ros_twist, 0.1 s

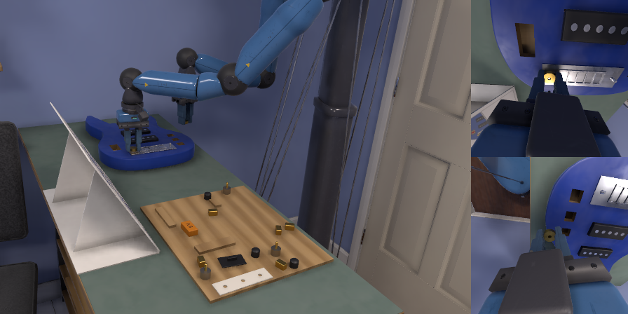R 394 -126 110, 0 0 -100, 79 62 0, 24. L 578 28 69, 0 0 -100, -98 -21 0, 22. Base. Camera 554 1440 652, -21 -90 -40, -98 19 7

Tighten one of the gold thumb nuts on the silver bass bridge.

right_twist: {linear: {x: 0.000, y: 0.000, z: 0.000}, angular: {x: 0.00, y: 0.00, z: 0.00}}
right_gripper: {position: 0.009}
left_twist: {linear: {x: 0.000, y: 0.000, z: 0.000}, angular: {x: 0.00, y: 0.00, z: -2.23}}
left_gripper: {position: 0.009}
cmd_vel: {linear: {x: 0.000, y: 0.000}, angular: {z: 0.00}}
